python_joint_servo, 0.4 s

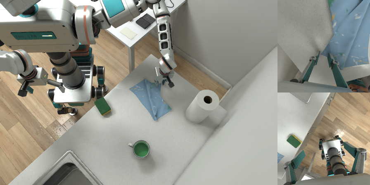R joints 126 -1 -96 88 -88 104 -127, 411 80 222, 0 0 -100, 0 -100 0, 144. L joints 34 116 -56 108 -97 83 -20, 280 675 20, -8 -2 -100, 15 -99 1, 34. Torso joints 284. Camera 823 507 1085, -41 3 -91, 4 100 1
right.servo_j([2.197, -0.013, -1.679, 1.533, -1.531, 1.807, -2.217])
right.gripper.move(0.144)
left.servo_j([0.602, 2.024, -0.973, 1.882, -1.695, 1.455, -0.348])
left.gripper.move(0.034)
torso.move(0.284)

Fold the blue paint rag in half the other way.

right.servo_j([2.197, -0.014, -1.679, 1.532, -1.531, 1.807, -2.218])
left.servo_j([0.602, 2.024, -0.972, 1.908, -1.708, 1.444, -0.315])
left.gripper.move(0.013)
